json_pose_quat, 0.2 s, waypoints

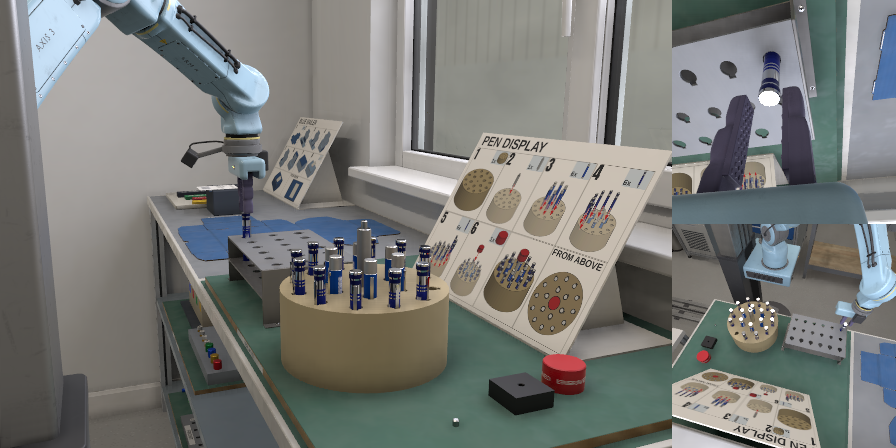R 486 -413 156, 0 -1 -100, 100 0 0, 23. Camera -627 -163 350, 92 -35 -20, -36 -93 0
{"arm": {"position": [0.486, -0.413, 0.156], "rotation": [0.001, 0.708, 0.706, -0.002], "gripper": 0.023}}

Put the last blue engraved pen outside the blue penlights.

{"arm": {"position": [0.486, -0.413, 0.143]}}
